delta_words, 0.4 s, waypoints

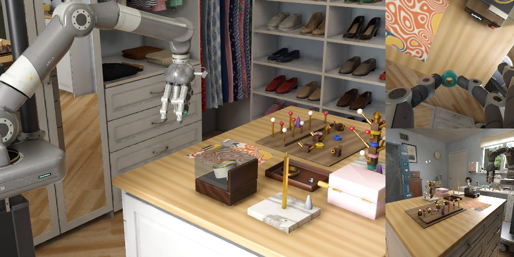R -47 588 1827, 0 100 0, -38 0 -92, 26, tips 0 -27 176, 30 94 176, 0 23 177, -30 95 177. Base. Camera 823, -1 34 94, 100 2 0

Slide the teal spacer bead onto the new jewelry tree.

R right 1 near 1 tipaway 0 close 14t500506499i500500500m500490497r500500500 B527501524
